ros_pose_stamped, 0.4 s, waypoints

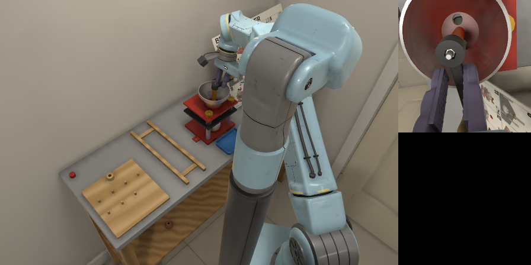R 594 321 1013, -22 14 -97, 55 84 0, 18. Base. Camera -264 200 1705, 65 15 -74, 22 -98 0
pose: {position: {x: 0.5938, y: 0.3206, z: 1.0131}, orientation: {x: -0.283, y: -0.950, z: -0.039, w: 0.126}}
gripper: {position: 0.0178}
base: {forward: 0.0000, left: 0.0000, turn_left: 0.000}

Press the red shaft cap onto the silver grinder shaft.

pose: {position: {x: 0.5940, y: 0.3223, z: 1.0256}, orientation: {x: -0.284, y: -0.950, z: -0.035, w: 0.123}}
